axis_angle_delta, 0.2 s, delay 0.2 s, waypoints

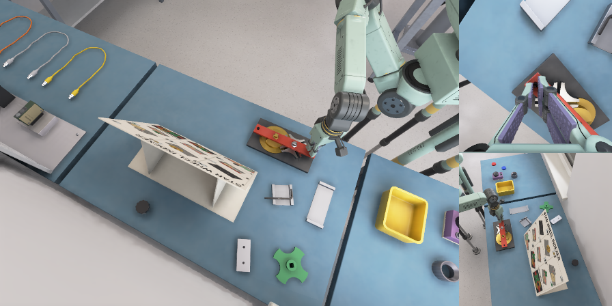R 524 170 60, 0 1 -100, 94 35 0, 8. Base. Camera 823 507 776, -1 -40 -92, -100 -2 2

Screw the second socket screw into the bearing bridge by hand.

position: -0.2 0.0 0.0; rotation: -0.01 0.00 -1.00 18.6; gripper: 0.6
base: 0.0 0.0 0.0
